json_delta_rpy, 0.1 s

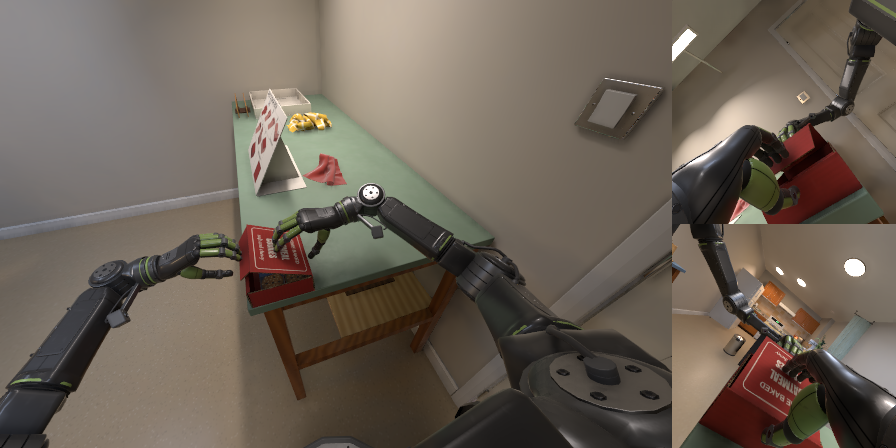R 508 -105 937, 5 59 -80, 7 80 59, 82, tips 15 -2 124, 21 95 126, 4 95 125, -13 95 122, -28 96 107. L 523 43 938, -7 -83 -55, 5 54 -84, 41, tips 15 -19 125, 21 -75 125, 4 -75 125, -12 -75 122, -28 -77 109. Base. Camera 101 -34 1373, 69 -30 -66, -40 -92 0

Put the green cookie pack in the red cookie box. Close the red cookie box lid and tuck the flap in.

{"right": {"position": {"x": 0.3, "y": -0.6, "z": -1.5}}, "left": {"position": {"x": 0.0, "y": -1.0, "z": -2.9}}}
